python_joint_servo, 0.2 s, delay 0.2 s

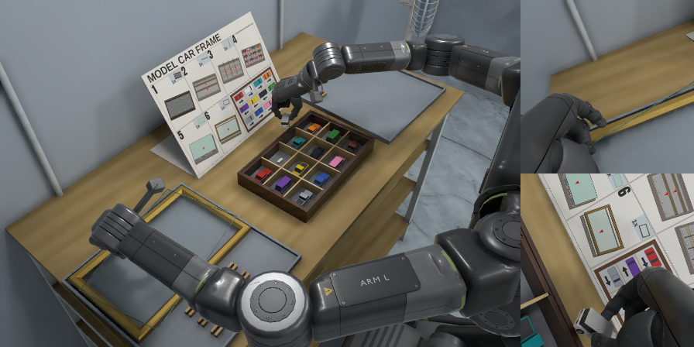R joints 72 40 -71 89 49 -65 26, 605 -196 77, 5 -16 -99, 93 36 -1, 5, tips 16 33 124, 16 62 125, 6 45 63, -11 43 56, -22 42 51. L joints 84 46 -84 52 102 -48 2, 671 353 95, -2 -31 -95, -100 5 0, 55, tips 15 1 124, 15 -94 125, 6 -44 74, -10 -40 66, -22 -39 60. Torso joints 266. Base. Camera 129 701 868, 38 -60 -71, -85 -52 -1
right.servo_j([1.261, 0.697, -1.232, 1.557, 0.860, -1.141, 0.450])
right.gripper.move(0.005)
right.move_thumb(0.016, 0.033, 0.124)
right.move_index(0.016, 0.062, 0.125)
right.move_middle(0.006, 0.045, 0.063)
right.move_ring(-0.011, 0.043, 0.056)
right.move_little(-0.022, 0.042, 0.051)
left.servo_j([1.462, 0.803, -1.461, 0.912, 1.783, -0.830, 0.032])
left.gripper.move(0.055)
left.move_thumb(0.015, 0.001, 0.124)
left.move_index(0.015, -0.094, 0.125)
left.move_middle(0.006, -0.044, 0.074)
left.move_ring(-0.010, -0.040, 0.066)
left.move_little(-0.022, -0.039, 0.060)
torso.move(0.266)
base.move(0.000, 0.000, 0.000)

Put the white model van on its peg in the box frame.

right.servo_j([1.255, 0.402, -1.284, 1.607, 0.563, -1.591, 1.089])
right.gripper.move(0.000)
right.move_thumb(0.017, 0.045, 0.120)
right.move_index(0.018, 0.050, 0.122)
right.move_little(-0.021, 0.041, 0.051)
left.servo_j([1.463, 0.804, -1.461, 0.915, 1.783, -0.830, 0.034])
left.move_thumb(0.015, 0.001, 0.125)
left.move_index(0.015, -0.095, 0.126)
left.move_middle(0.006, -0.043, 0.073)
left.move_little(-0.021, -0.039, 0.060)
